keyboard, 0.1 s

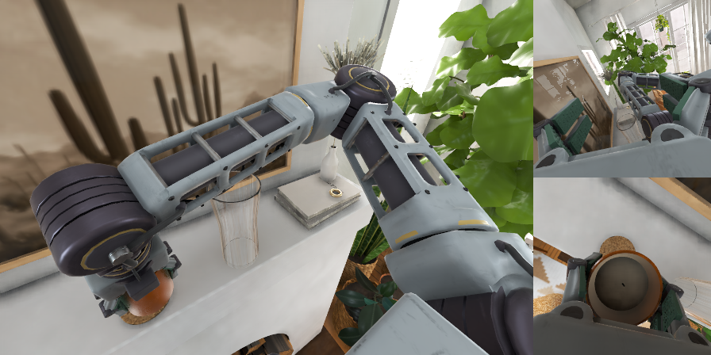R -210 350 200, -26 93 27, 70 -2 72, 73. L -237 -20 137, 86 7 51, 50 12 -86, 112. Camera 472, 0 56 83, 100 -1 0

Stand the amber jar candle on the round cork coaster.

R> a13 f13 w6 x10
